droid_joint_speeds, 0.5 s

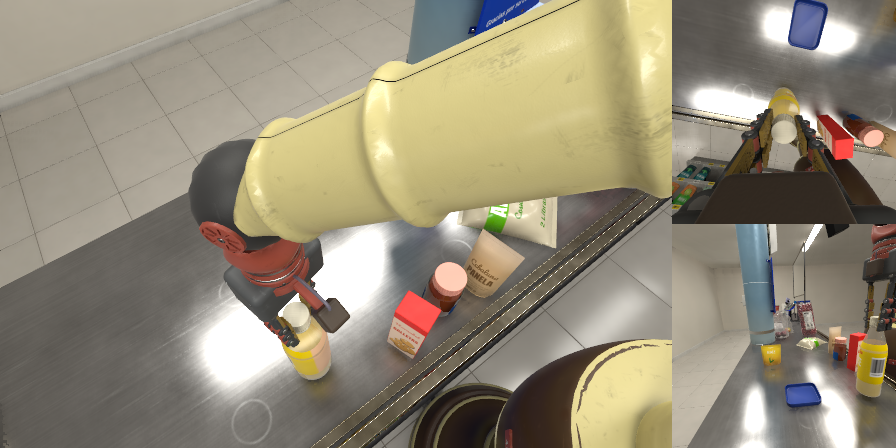R joints 9 6 28 93 0 53 22, 567 -84 260, 0 0 -100, -52 -86 0, 33. Torso joints 330. Camera 465 70 762, 13 -52 -84, -98 -18 -4

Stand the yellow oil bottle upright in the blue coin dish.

[0.00, -0.01, -0.02, -0.02, 0.00, 0.05, 0.00, 0.89, 0.000]
